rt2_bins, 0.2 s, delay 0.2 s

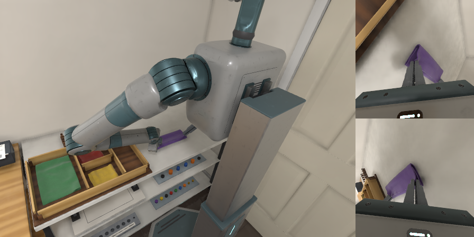R 428 -212 25, 37 50 -79, -57 -55 -61, 4. L 427 15 23, 41 -47 -79, 60 -51 61, 3. Base. Camera -319 550 855, 62 -56 -56, -60 -79 12

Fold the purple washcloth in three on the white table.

0 127 128 128 128 128 128 243 126 129 128 128 128 128 244 128 128 128
